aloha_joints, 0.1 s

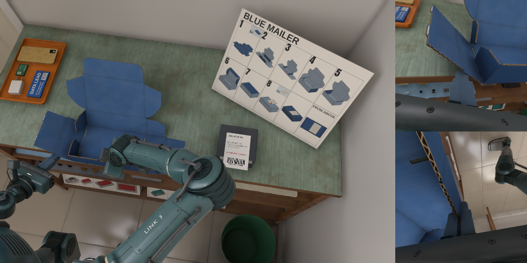R joints 94 36 -128 108 96 -31 -30, 400 -83 35, 0 43 -90, -100 -4 -2, 3. L joints 52 41 -114 123 -29 -78 -75, 391 98 27, 87 -20 -45, -22 -98 0, 0. Torso joints 414. Base. Camera 156 -402 984, 40 7 -92, 19 -98 1
[0.912, 0.707, -1.986, 2.153, -0.505, -1.370, -1.314, 0.00, 1.647, 0.636, -2.236, 1.883, 1.667, -0.550, -0.520, 0.02, 0.414, 0.000, 0.000, 0.000]

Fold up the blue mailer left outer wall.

[0.917, 0.704, -1.982, 2.152, -0.495, -1.368, -1.321, 0.00, 1.639, 0.631, -2.233, 1.876, 1.685, -0.560, -0.541, 0.00, 0.414, 0.000, 0.000, 0.000]
